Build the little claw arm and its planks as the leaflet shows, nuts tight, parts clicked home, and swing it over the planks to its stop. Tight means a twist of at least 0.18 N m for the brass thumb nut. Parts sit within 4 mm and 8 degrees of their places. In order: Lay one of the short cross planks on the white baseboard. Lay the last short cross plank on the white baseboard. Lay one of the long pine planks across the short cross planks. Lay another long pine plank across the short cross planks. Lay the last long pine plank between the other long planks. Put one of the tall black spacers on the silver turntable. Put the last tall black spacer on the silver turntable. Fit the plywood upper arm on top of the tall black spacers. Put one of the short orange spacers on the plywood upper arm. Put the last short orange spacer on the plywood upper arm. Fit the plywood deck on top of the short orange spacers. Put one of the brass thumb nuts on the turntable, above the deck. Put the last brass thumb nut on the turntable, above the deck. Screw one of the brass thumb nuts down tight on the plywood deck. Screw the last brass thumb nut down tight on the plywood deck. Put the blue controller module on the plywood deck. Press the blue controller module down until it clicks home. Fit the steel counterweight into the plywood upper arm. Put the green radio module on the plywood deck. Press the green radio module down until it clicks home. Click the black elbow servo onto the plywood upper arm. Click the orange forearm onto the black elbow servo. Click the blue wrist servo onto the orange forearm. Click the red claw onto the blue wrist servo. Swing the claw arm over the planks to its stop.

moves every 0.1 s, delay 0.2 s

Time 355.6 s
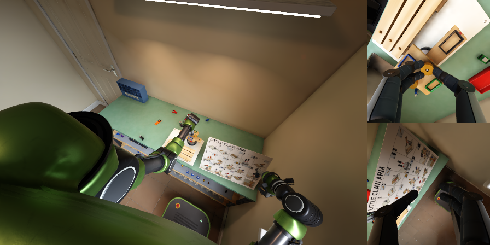C553 R596668283513597522521519404041t500470645i512528647m488529647e538655198 L513720391502599490485511598013t500515644i512483647m488485646e476647303

L499499499500511499500
L499499499500511499500
L499499499500511500500
L498499499500511500500
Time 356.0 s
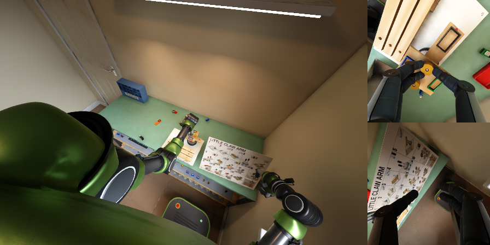C553 R596668283513597522521519404041t500470645i512528647m488529647e538655198 L513720391501599489497511599013t500515644i512483647m488486645e475648303

L498499499500511500500
L498499499500511500500
L498499499500511500500
L498499499500511500500
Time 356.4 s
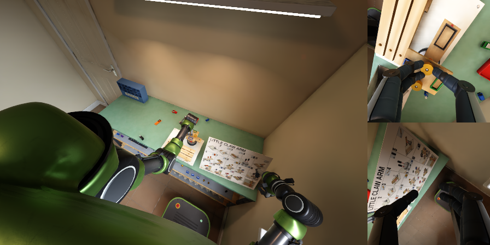C553 R596668283513597522521519404041t500470645i512528647m488529647e538655198 L513720391500599490509510599013t500515644i512482647m488486645e474648302

L498499499500511500500
L498499499500509500500
L497499499500506500500t500480491i500524489m500513494
hold
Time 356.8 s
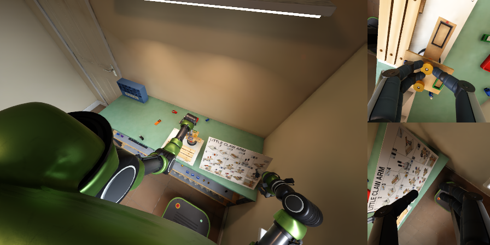C553 R596668283513597522521519404041t500470645i512528647m488529647e538655198 L514720391498599490520510597013t500515644i512482647m488488645e474648302

hold
hold
L499499499500500500500
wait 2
Li500525489m500510496
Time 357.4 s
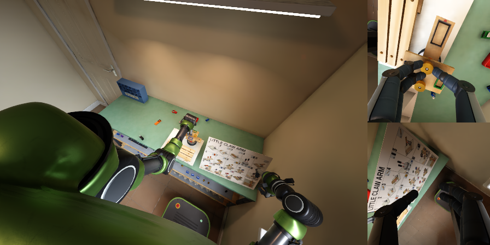C553 R596668283513597522521519404041t500470645i512528647m488529647e538655198 L514720391498599490523510597012t500515644i512481647m488488645e474648302

L499499499
hold
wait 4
Li500526488
hold
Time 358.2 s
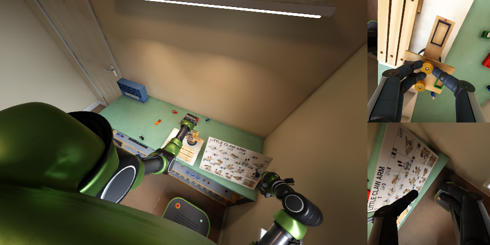C553 R596668283513597522521519404041t500470645i512528647m488529647e538655198 L514720391498599490523510597013t500515644i512481647m488488645e474648302

Lt500484493i500521491m500508497
L498499499t500494498i500508497m500503499
L496499500t500501500i500499500m500499500
Lt500502500i500498500m500498500
L496499499t500503500i500497500m500497500
L496499499t500504500i500497500m500496500
Lt500506500i500496499m500492500
Lt500506501i500498500m500491501
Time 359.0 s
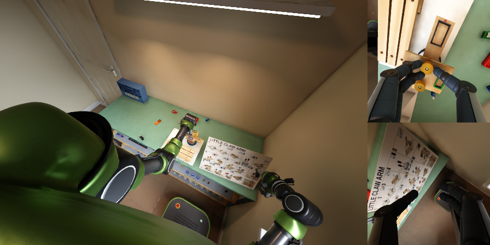C553 R596668283513597522521519404041t500470645i512528647m488529647e538655198 L513720391498599490523510597020t500519644i512478647m488485645e474648302

Lt500504501m500491501
L500499499500501500500i500501500m500495501
L500499499500499500500i500501500m500499501
L500497499500490500500t500501501m500501500
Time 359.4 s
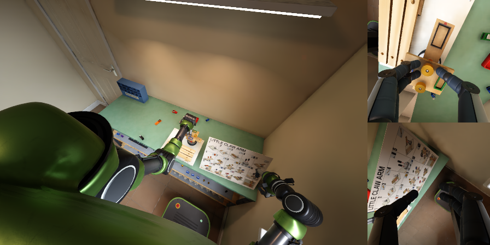C553 R596668283513597522521519404041t500470645i512528647m488529647e539655198 L513720391498599490523510597031t500524645i512476647m488475646e474648302

L499495499499477500500t500501501
L499494499498463500500
L498496499496451500500
L498498500496445500500
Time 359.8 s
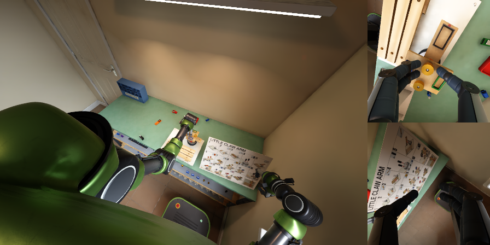C553 R596668283513597522521519404041t500470645i512528647m488529647e539655198 L513719391501599488501512599031t500525646i512476647m488476646e475648303

L498499500497442499500
L498499499499441500500
L498499498501441501500
L499498498502441503500
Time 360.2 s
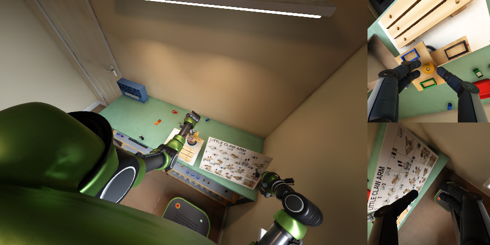C553 R596668283513597522521519404041t500470645i512528647m488529647e539655198 L513718391510599488440516578031t500525646i512476647m488476646e479645308

L499499497502443504500
L499501498501449504500
L499504498500458503500t500495500i500504500m500503500
L499504499500472502500t500494500i500505500m500505500
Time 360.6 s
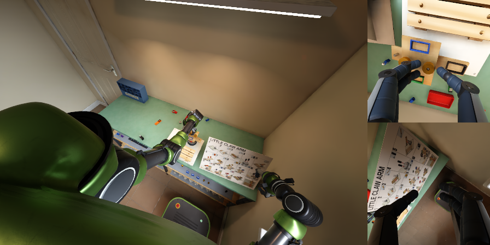C553 R596668283513597522521519404041t500470645i512528647m488529647e539655198 L512718390512599498403512523031t500525646i512476647m488476646e483640313

Lt500494499i500505499
Lt500494499i500506499m500505500
Lt500494500i500505500m500505500
Lt500498500i500499500m500505500
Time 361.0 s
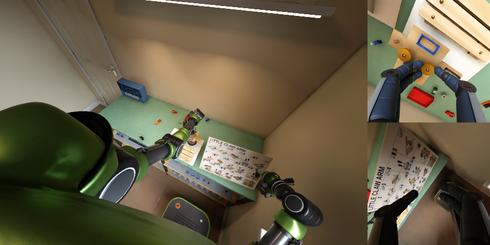C553 R596668283513597522521519404041t500470645i512528647m488529647e538655197 L512720390510599501401510499020t500518645i512481646m488481646e485637317

Lt500501500i500499500m500505500
Lt500495498i500505499m500503499
Lt500485494i500513496m500509496
Lt500480491i500516494m500512494
L500499498500501500500m500512495
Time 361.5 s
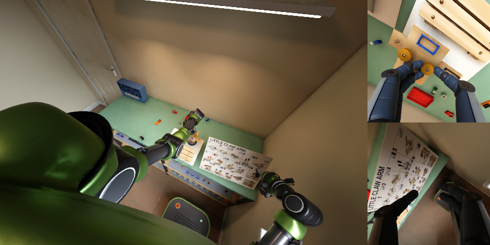C553 R596668283513597522521519404041t500470645i512528647m488529647e538655198 L512720390510599501401510499017t500517646i512482647m488484647e485637317

L500499499500507500500
L500498499500514500500t500483493
L500498499500520500500t500482492i500516494m500512495
L500498499500522500500t500480490i500518493m500514494
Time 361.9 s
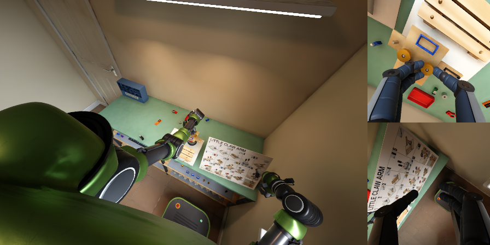C553 R596668283513597522521519404041t500470645i512528647m488529647e539655197 L512720390510600500401510506014t500515645i512483646m488485646e485637316

L500499499500523500500t500477489i500520492m500516493
L500499499500523499500t500476488i500521491m500517493
L500499498500519500500i500522491
L500498497500514500500i500523490m500512495
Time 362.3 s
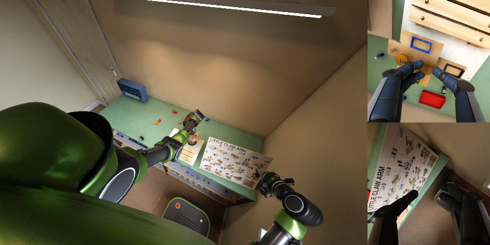C553 R596668283513597522521519404041t500470645i512528647m488529647e538655197 L512720390510599497404510527013t500515645i512482647m488486645e484639314

L500498497501510500500
L500499496500509500500t500478489i500525489m500509496
L499499496500509500500
L499499496500509500500
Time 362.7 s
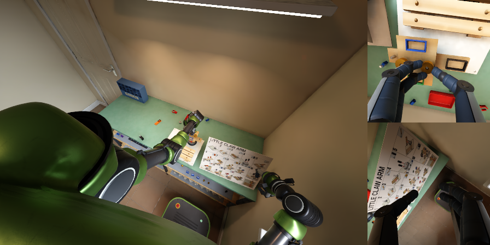C553 R596668283513597522521519404041t500470645i512528647m488529647e538655197 L512720391509599496411510544011t500514644i512481647m488491644e482641311

L499499496500513500500
L499499496500517500500m500507497
L499499496500517500500i500527488m500502499
L498499495500514500500
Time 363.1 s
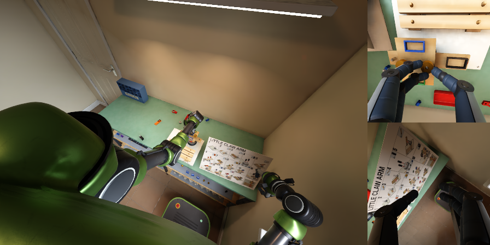C553 R596668283513597522521519404041t500470645i512528647m488529647e538654197 L513720391509599495417510556009t500513644i512480647m488495643e481642309

L498500495499510500500m500499500
L498500495499509500500
L498500495499509500500i500529487m500498501
L498500495500509501500
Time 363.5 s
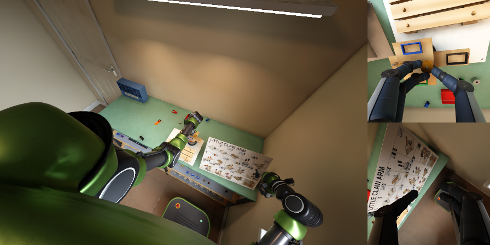C553 R596668283513597522521519404041t500470645i512528647m488529647e538654197 L513719391509599494426510566009t500513644i512479647m488496642e480643308

L498500495500509501500
L498500495499509501500i500530486m500497502
L498500495499509500500
L498500495499508500500m500495503
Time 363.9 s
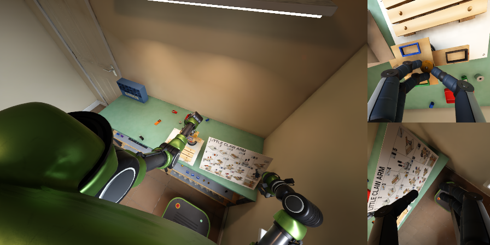C553 R596668283513597522521519404041t500470645i512528647m488529647e538654197 L513719391507600494432510573008t500513644i512479647m488496642e480644307

L497500495500508500500
L498500495500509500500
L498500496500513500500t500480490i500532485m500493503
L499500497499518500500
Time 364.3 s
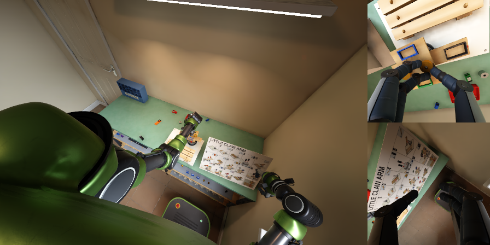C553 R596668283513597522521519404041t500470645i512528647m488529647e538655197 L513719391507599493439510579006t500511643i512478647m488498642e479645306

L499500497499521500500
L499500497500523500500t500482491i500533484m500491504
L498500497500523500500
L498501497500523501500
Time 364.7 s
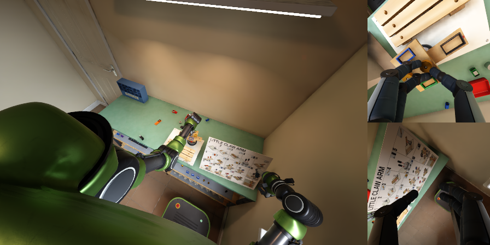C553 R596668283513597522521519404041t500470645i512528647m488529647e538655197 L513719391505599491458510590005t500510643i512478648m488498641e478646305

L497501496500517501500
Lt500485493i500534483m500491504
Lt500486492i500520493m500505496
hold
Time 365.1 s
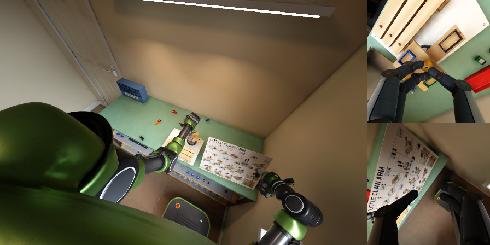C553 R596668283513597522521519404041t500470645i512528647m488529647e538655198 L514718392503600491477509597001t500507642i512482646m488495643e476647304

hold
L498502497t500485492m500506497
L500499498500500499500t500491496i500515495m500501499
L500494499t500505501i500504499m500490502
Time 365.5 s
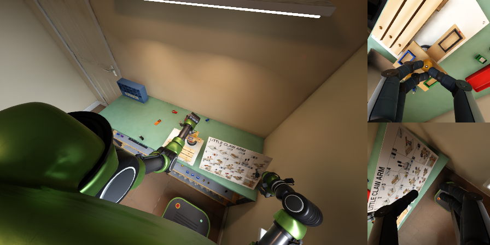C553 R596668283513597522521519404041t500470645i512528647m488529647e538655198 L514718392503600491478510597002t500508642i512482646m488495643e476647304

L501489498501498499500t500516504i500495501m500482504
L506485495501485500500t500518504i500493501m500480504
L512485490500470500500i500492501m500487503
L517490487499459500500m500494501
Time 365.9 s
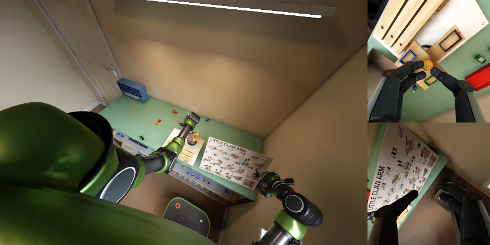C553 R596668283513597522521519404041t500470645i512528647m488529647e539655198 L515716391504600491474509596022t500519645i512480646m488481646e477647303

L519495486499455500500t500502500i500498500
L519498486499453501500
L517500487499456501500t500499500i500501500
L511505490499469501500
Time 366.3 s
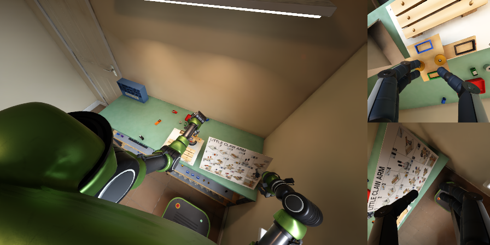C553 R596668283513597522521519404041t500470645i512528647m488529647e538655198 L521713387508599494430510571033t500526646i512475647m488476647e482645306

L505511494499484500500
L501514497
L500514499
L500511500
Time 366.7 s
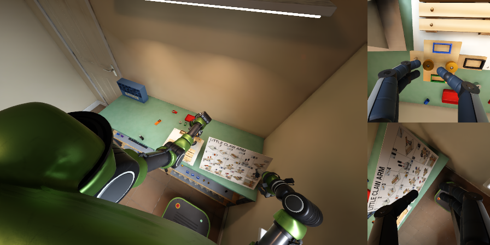C553 R596668283513597522521519404041t500470645i512528647m488529647e538655198 L524716385509599495413510549032t500525646i512476647m488476647e486642308

L500507500t500495500i500505500m500505500
Lt500494500m500506500
Lt500494500i500505500
L499501498t500494500i500506500m500506500
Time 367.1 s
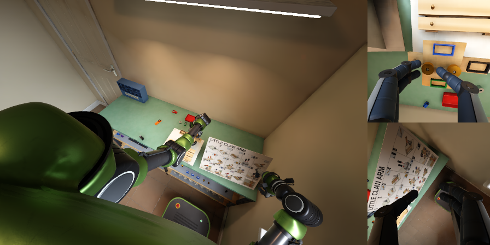C553 R596668283513597522521519404041t500470645i512528647m488529647e538655198 L524719385509599495413511549025t500521646i512479647m488479647e487641310

Lt500494500i500506500m500506500
Lt500499500i500501500m500506500
Lt500494498i500505498m500504498
Lt500485493i500513495m500511495
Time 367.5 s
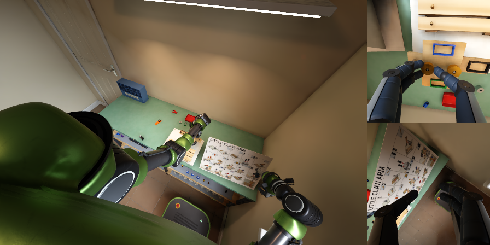C553 R596668283513597522521519404041t500470645i512528647m488529647e539655198 L524719385509599495414510549018t500518646i512481648m488483648e487641310

Lt500476488i500519492m500517492
Lt500475487i500520491m500519492
L499499498500501500500i500521491
L499499498500507500500m500517493
L499499498500514500500t500477489m500515494
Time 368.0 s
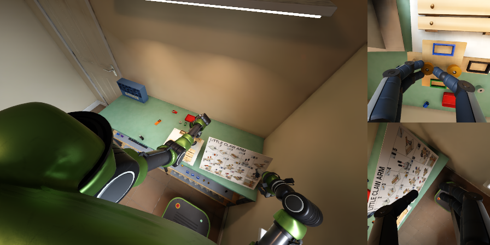C553 R596668283513597522521519404041t500470645i512528647m488529647e538655197 L524720385509599495414511549014t500515644i512482647m488486646e487641309

L499499498500520500500i500522491
L499499498500522500500
L499499498500522500500
L498499497500522500500
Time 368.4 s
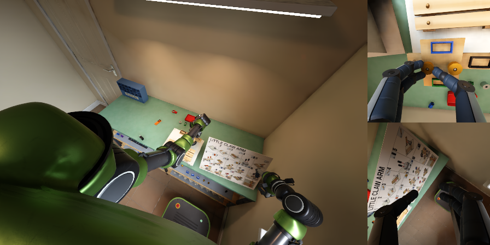C553 R596668283513597522521519404041t500470645i512528647m488529647e538655197 L524720385509599494420511560013t500515644i512482647m488488645e486642308

L498499497500523500500i500524489m500511495
L497500497500523500500
L497500497500524501500
L497500497500523500500
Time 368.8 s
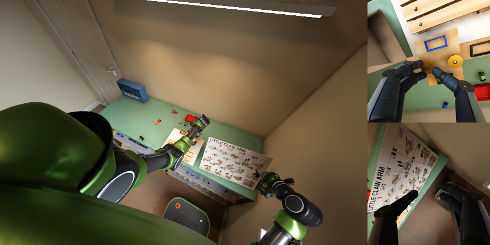C553 R596668283513597522521519404041t500470645i512528647m488529647e538655197 L525720385507599492441511580012t500515644i512480647m488490645e483644305

L497500497500524500500
L497500497500523500500i500526489m500509496
L496499497500523500500
L496499497500523500500t500480490i500527488m500505497
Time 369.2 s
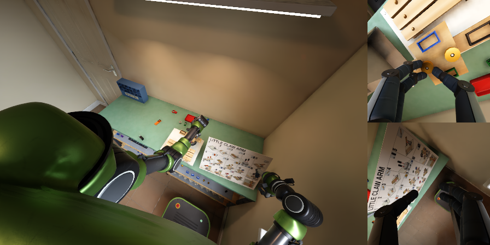C553 R596668283513597522521519404041t500470645i512528647m488529647e538654197 L525720385505599490464511593010t500514644i512480647m488492644e481646303

L495499497500523500500
L495499498500523501500
L495499498500522501500i500528487m500502499
L495499498501521500500
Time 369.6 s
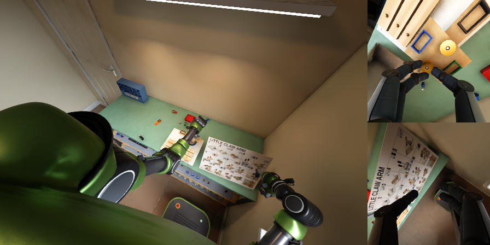C553 R596668283513597522521519404041t500470645i512528647m488529647e538654197 L525720385502599489490511599008t500513643i512480647m488494643e479647301

L495499498501516500500m500500501
hold
Li500530486m500498501
hold
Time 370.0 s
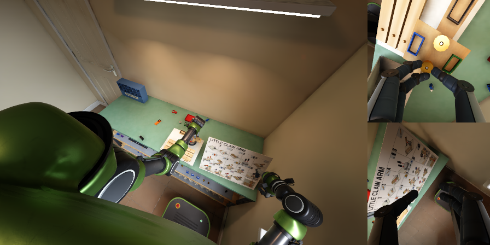C553 R596668283513597522521519404041t500470645i512528647m488529647e538655197 L525720385500600490511510599008t500513644i512479647m488496643e478648300

hold
L497499499500501500500t500490496i500516495m500498501
L499497500500500500500t500501500i500500501m500500501
L496485504501498500500t500502500i500499500m500498500
L492472510501494500500t500503500i500498499m500497500
L484462520503488500500t500503500i500497499m500495500
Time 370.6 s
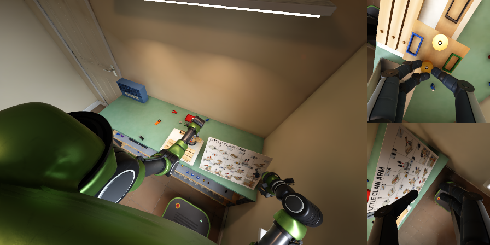C553 R596668283513597522521519404041t500470645i512528647m488529647e538655197 L526719385500599490511510599010t500515644i512478648m488496643e478648301

L479459529503482500500t500509501i500492500m500485502
L475460534504478501500t500510501i500494500m500483503
L474461537504476501500t500509501i500498499m500484502
L473462537504476500500m500490502
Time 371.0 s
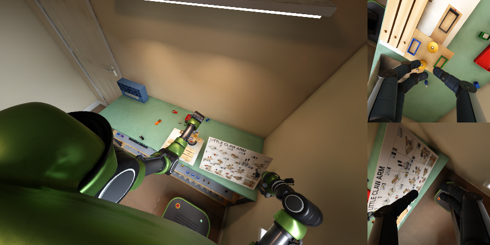C553 R596668283513597522521519404041t500470645i512528647m488529647e539655198 L522709391501600493500507600019t500518644i512475647m488490643e478647303

L472463538504476500500t500503501
L471463538504476500500m500497501
L471464538504476500500
L472464538504476499500
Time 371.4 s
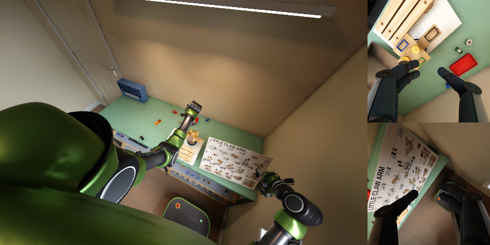C553 R596668283513597522521519404041t500470645i512528647m488529647e538655198 L512695406503600498468503595036t500527645i512473646m488474646e479642313

L472464538503476499500
L472464538503476498500
L472463538503476498500
L472463538504477498500
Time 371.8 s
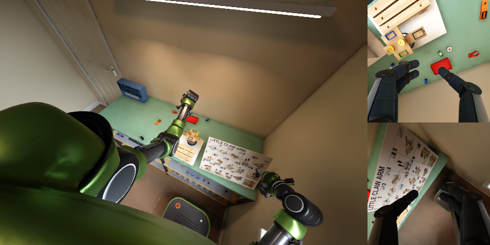C553 R596668283513597522521519404041t500470645i512528647m488529647e539655198 L502683419504600503442500582037t500528646i512473646m488473647e479633324

L472463538504477498500
L472463538503476498500
L473464537503477497500
L476468531503480497500
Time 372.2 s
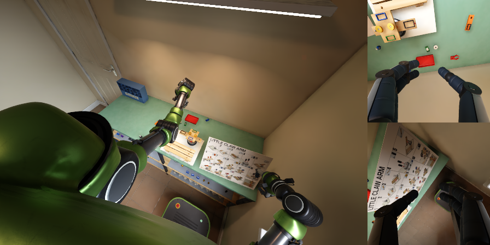C553 R596668283513597522521519404041t500470645i512528647m488529647e538655197 L493670433505600509422499562037t500528646i512473646m488473647e478621336

L481475524503484498500
L488484514502490499500
hold
hold
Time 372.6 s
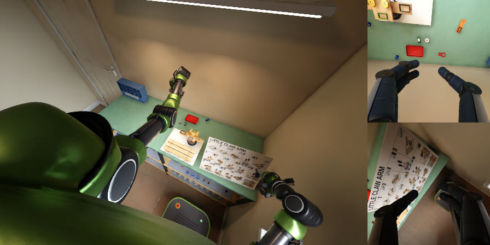C553 R596668283513597522521519404041t500470645i512528647m488529647e539655197 L485661444506599513410500543037t500528646i512473646m488473647e477608345

L500499498500500500500
hold
hold
hold
B500505493
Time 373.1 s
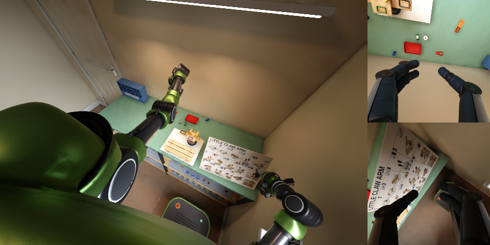C553 R596668283513597522521519404041t500470645i512528647m488529647e538655197 L484660445506599513409500541037t500528646i512473646m488473647e477607346

L500498498 B499513480
B499524465
B498532452
B499540441
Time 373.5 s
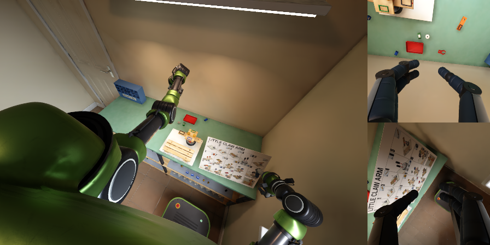C553 R596668283513597522521519404041t500470645i512528647m488529647e537655198 L484659445505599513409500541037t500528646i512473646m488473647e475607347

B499546433
B499550427
B499551424
B500551424
